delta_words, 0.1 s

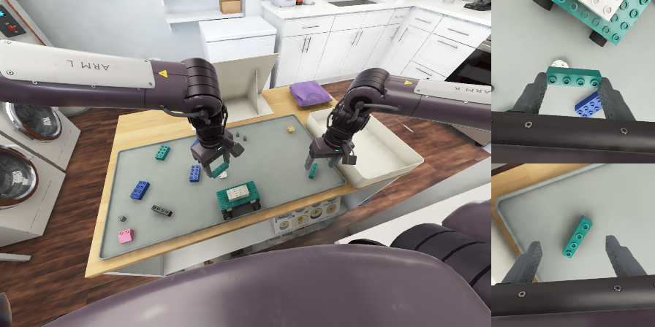R 263 476 337, 0 100 0, -100 0 -9, 78. L -89 431 299, -1 100 0, -69 0 -73, 62. Base. Head -12 54. Camera 540, 0 81 58, 100 0 0

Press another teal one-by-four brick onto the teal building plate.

R left 1 away 1 ccw 27 L right 28 up 8 near 22 cw 9 close 10 B500500500
